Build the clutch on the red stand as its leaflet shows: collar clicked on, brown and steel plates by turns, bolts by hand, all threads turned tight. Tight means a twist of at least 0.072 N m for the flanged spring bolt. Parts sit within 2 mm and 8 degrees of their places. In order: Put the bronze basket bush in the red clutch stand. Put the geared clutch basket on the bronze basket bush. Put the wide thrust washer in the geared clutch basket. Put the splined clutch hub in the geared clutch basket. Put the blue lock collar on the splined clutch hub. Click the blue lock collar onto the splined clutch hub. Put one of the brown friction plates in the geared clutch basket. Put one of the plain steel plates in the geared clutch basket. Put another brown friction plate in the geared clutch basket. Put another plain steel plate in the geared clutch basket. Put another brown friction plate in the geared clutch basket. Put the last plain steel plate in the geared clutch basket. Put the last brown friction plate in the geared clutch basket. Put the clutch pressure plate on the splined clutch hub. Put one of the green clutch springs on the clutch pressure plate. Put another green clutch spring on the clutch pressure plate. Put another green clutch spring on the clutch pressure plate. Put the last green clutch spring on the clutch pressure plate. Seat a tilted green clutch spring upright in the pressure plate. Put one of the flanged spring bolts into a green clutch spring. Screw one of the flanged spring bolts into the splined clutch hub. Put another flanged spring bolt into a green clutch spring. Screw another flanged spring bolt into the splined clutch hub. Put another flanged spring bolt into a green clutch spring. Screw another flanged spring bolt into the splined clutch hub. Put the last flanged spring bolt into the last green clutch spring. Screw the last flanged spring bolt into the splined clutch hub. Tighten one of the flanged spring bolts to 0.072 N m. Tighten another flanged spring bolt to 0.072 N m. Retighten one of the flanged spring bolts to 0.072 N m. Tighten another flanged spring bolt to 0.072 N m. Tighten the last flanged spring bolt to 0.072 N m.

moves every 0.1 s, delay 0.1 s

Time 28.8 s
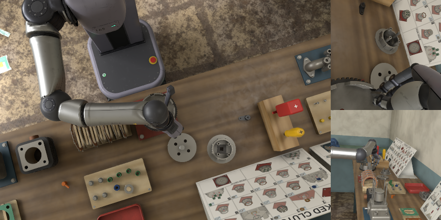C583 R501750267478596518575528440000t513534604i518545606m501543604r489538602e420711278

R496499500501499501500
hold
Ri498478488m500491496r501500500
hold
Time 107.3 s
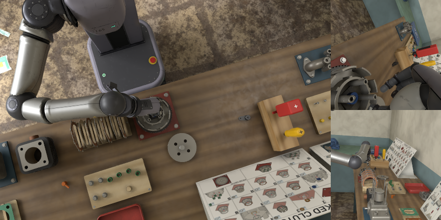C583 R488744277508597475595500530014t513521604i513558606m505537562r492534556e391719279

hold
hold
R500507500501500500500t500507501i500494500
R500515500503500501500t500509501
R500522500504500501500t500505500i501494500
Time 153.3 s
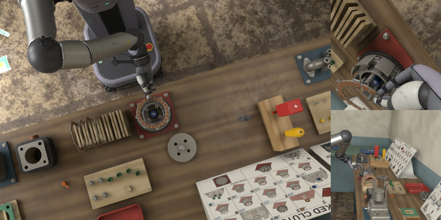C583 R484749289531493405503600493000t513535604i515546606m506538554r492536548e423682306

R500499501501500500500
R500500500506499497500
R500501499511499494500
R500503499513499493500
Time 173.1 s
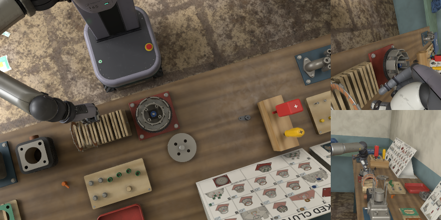C583 R436741268503592460589516543005t512527604i513552605m505536562r492533555e355697316

R488496494503510489500
R494497497501505494500
hold
hold
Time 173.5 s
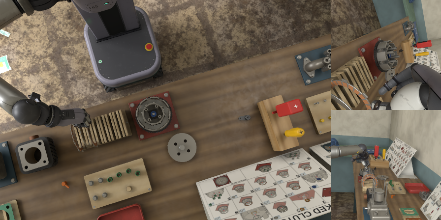C583 R431740266511593464595500531005t512527604i513552605m505536562r492533555e350701320

hold
hold
hold
R502500501
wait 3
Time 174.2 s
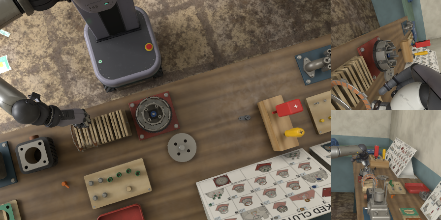C583 R431740266512592464595500530005t512527604i513552605m505536562r492533555e350701320

R501509500
R502519499501500501500
R502525499
R501523500
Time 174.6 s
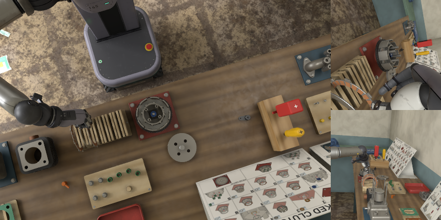C583 R432744265511593464595500530005t512527604i513552605m505536562r492533555e350701320

R500515500
R500507501
hold
Rt500503500i500496500
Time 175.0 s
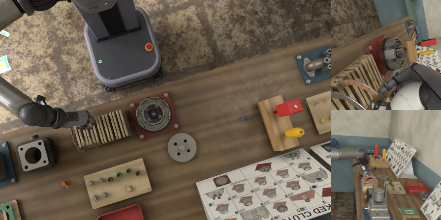C583 R432749265511593465595500530005t512527604i513552605m505536562r492533555e350703320

Rt500504500
Ri500495500
Rt500504500i500495500
Rt500503500i501495500
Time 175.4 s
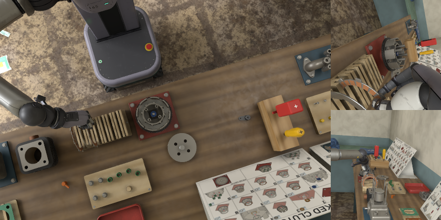C583 R432749265511593465595500530000t512530604i513548605m505536562r492533555e350703320

Rt500503501i501495500
Rt500504500i501496499
Rt501503499i501496499
Rt501507497i501493497m500500497r500500498
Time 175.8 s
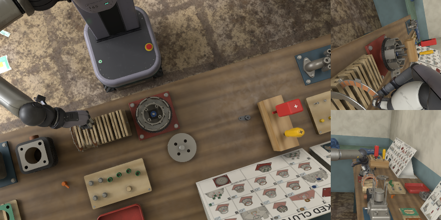C583 R432749265511593465595500530000t512532605i514545606m505536562r492533555e350703320

hold
Rt501508497i501491497r500500497
Rm500500497
Rr500500498
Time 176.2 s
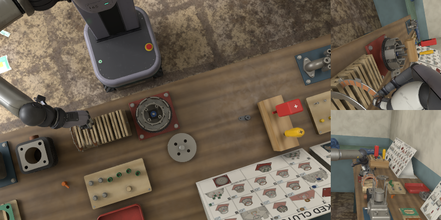C583 R432749265511593465595500530000t513533604i514544606m505537559r492534553e350703320

R501494501m500500497r500500498
R501486500
R501472500m500500497r500500498
R501457501e501494500
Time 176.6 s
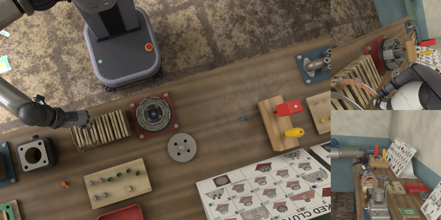C583 R432747265511593465595500530000t513533604i514544606m505537556r492534551e350702320

R501448501e502490500
R501448501m500501499r500501499
R505460503499498504500
R514480506497493510500
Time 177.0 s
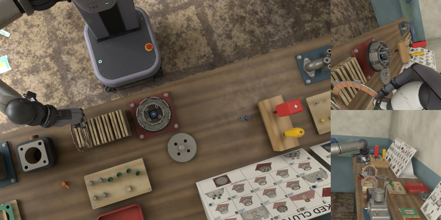C583 R432730265511593464595500530000t513533604i514544606m505537554r492534549e351699320

R521498510496490516500
R526506511495488519500r500501499
R526508511494487519500
R526508512493487519500
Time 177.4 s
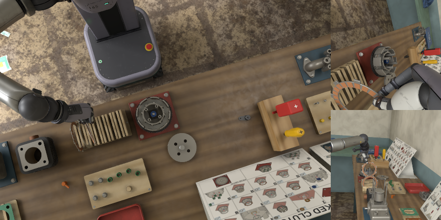C583 R438729268499592460589519541000t513533604i514544606m505538554r492535549e357693315

R525508512492487519500
R526507513492487519500
R526505512491486518500e534485487
R525504512490486518500e534486489
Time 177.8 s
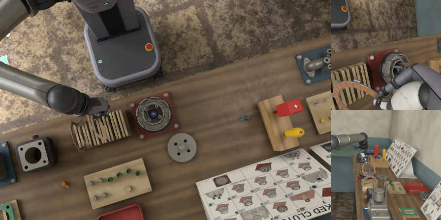C583 R446731272486586451575542551000t513533604i514544606m505538554r492535548e368686310

R524504512489486517500
R523503513488486516500
R523502513487486515500
R523502513486486514500
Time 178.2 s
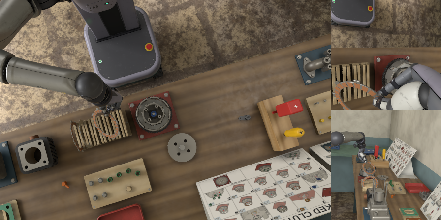C583 R454732275479575437556562555000t513533604i514544606m505538554r492535548e380681307

R523502513485486513500
R522502512485485512500
R522502512484485511500e528489501
R521502512484485510500e527491501
